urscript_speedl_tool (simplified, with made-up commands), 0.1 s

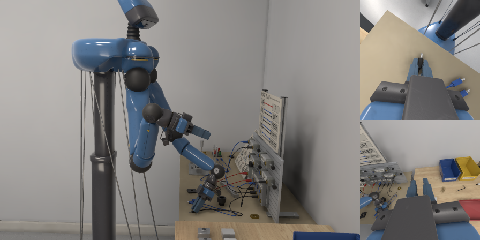R 109 288 1355, 92 37 12, 13 0 -99, 19. L 102 766 1755, -50 84 -22, -41 0 91, 14. Base. Camera 785, 1 17 99, 100 -3 0

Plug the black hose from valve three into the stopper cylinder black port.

right: speedl(in_tool([0.000, 0.000, 0.000, 0.00, 0.00, 0.00]), a=5)
right: rq_move(205)
left: speedl(in_tool([0.037, 0.002, -0.054, 0.00, 0.00, 0.00]), a=5)
left: rq_move(255)
set_base([0.000, 0.000, 0.00])
